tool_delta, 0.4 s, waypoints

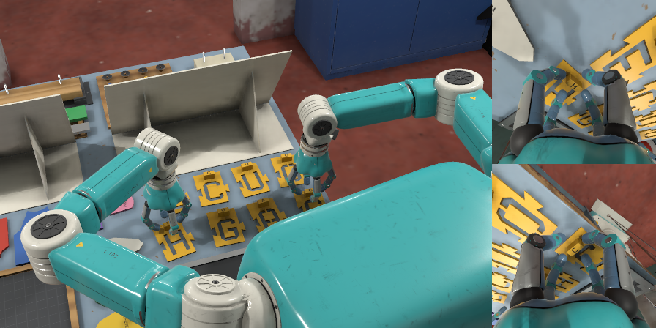R 137 1049 999, 0 100 0, 18 0 -98, 37, tips 0 -25 123, 25 0 123, 0 25 123, -25 0 123. L -177 1048 902, 1 100 0, -43 1 90, 37, tips 0 25 124, 25 0 123, 0 -25 123, -25 0 123. Camera 1072, -1 70 72, 100 1 0

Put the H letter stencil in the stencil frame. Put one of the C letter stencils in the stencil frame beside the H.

R500500502500500500494t500505500i497500500m500497500r503500500 L499500502500500500494t500495500i496500500m500504500r505500500
